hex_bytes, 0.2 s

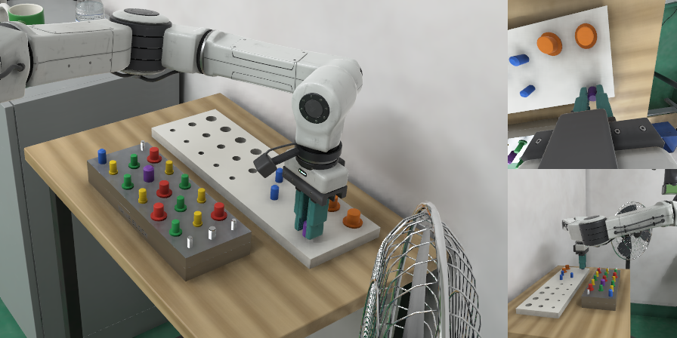R 124 714 967, 0 100 0, 59 0 -81, 17. Base. Camera 1560, 3 54 84, 100 -5 0

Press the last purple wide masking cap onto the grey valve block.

7BC7E2714800800800FFC800800800
